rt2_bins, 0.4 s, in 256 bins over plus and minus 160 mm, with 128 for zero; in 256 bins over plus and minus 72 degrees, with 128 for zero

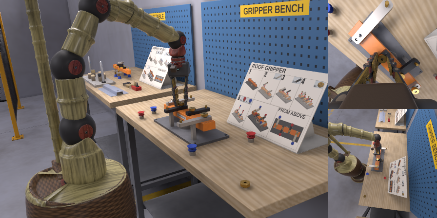R 532 155 123, 0 0 -100, 76 -65 0, 28. Base. Camera -117 -1114 521, 39 88 -29, 90 -43 -8

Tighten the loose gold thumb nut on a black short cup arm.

0 128 128 128 128 128 39 228 128 128 128
